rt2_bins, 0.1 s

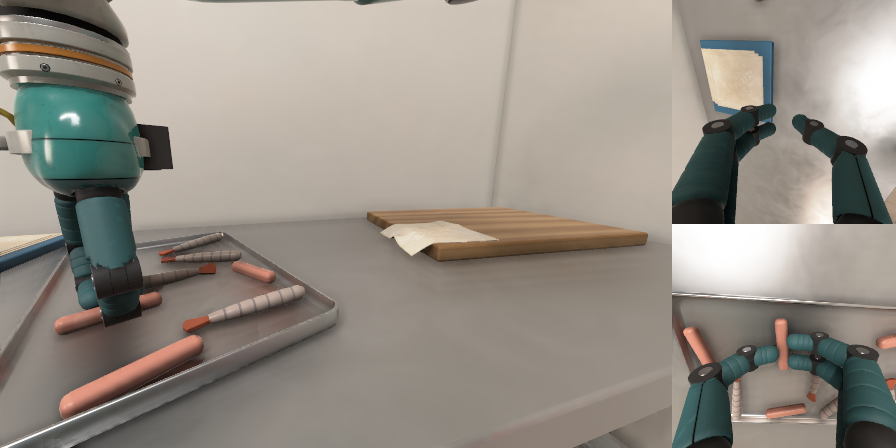R 402 70 859, 1 0 -100, 89 45 1, 7, tips 0 -13 129, 12 11 131, -12 11 130. L 475 324 962, 31 0 -95, -95 1 -31, 17, tips 0 18 145, 12 -17 147, -12 -17 146. Base. Head -18 12. Camera 184 -29 961, 93 -30 -21, -31 -95 0

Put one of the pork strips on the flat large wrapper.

0 128 128 131 128 128 128 255 128 128 128 128 128 128 128 128 128 128 128 128 128 128 128 220 128 128 128 128 128 128 128 128 128 128 128 128 128 128
